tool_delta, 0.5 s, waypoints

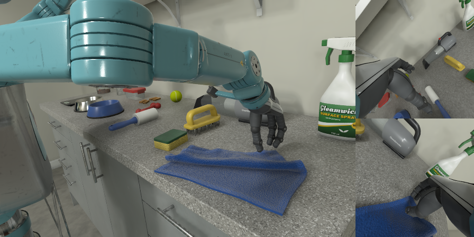R 196 255 549, -1 100 0, 84 1 54, 30, tips 15 24 125, 21 69 125, 4 69 125. L -172 -53 845, 0 100 0, -77 0 -64, 96, tips 15 12 123, 21 -106 124, 4 -106 125. Camera 291, -3 29 96, 99 11 0

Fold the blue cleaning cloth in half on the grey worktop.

R499504522500500500501t500500500i500500500m500501500 L500500500
